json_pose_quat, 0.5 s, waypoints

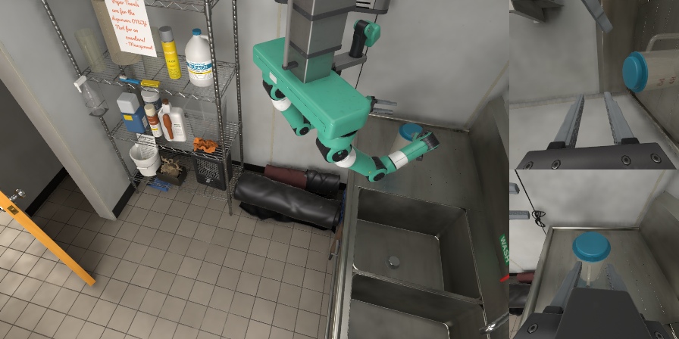R 584 -163 1178, 63 50 -59, 63 -78 0, 44. L 563 19 1228, 84 -53 -9, -7 5 -100, 36. Base. Camera -601 -763 2222, 29 57 -77, 89 -46 0
{"right": {"position": [0.584, -0.163, 1.178], "rotation": [0.148, -0.842, -0.298, -0.425], "gripper": 0.044}, "left": {"position": [0.563, 0.019, 1.228], "rotation": [0.327, -0.356, 0.647, -0.590], "gripper": 0.036}, "base": [0.000, 0.000, 0.000]}

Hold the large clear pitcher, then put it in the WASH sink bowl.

{"right": {"position": [0.584, -0.163, 1.052]}, "left": {"position": [0.563, 0.019, 1.102]}}
